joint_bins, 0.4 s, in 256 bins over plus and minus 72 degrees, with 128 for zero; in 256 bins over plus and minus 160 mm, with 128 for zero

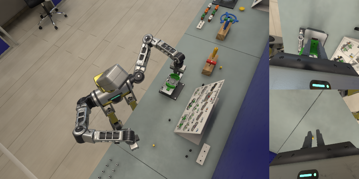R joints 120 14 -101 76 -61 94 156, 463 -31 177, 0 0 -100, -100 9 0, 16. L joints 64 139 -58 119 -66 93 106, 138 518 131, 0 0 -100, 86 50 0, 23. Torso joints 302. Base. Camera 720 13 1316, -47 11 -88, 45 88 -13

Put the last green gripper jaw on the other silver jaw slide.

128 128 128 128 128 128 128 36 128 128 126 129 127 126 128 0 128 128 128 128
